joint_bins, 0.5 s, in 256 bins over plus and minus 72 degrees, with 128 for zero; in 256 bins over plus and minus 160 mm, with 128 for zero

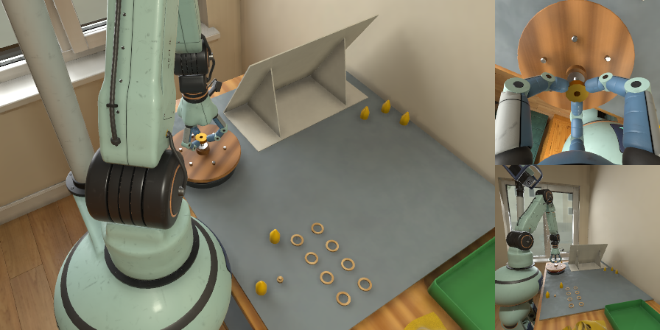R joints -51 27 134 -11 16 151, 213 273 103, 0 0 -100, -1 -100 0, 25, tips 0 -21 132, 18 10 132, -17 9 132. Torso joints 321. Base. Camera -58 -399 844, 34 56 -76, 85 -53 -1

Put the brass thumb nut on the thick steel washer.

128 129 128 127 127 129 17 128 128 128 128 128 128 128 128 128 128 128 128 128
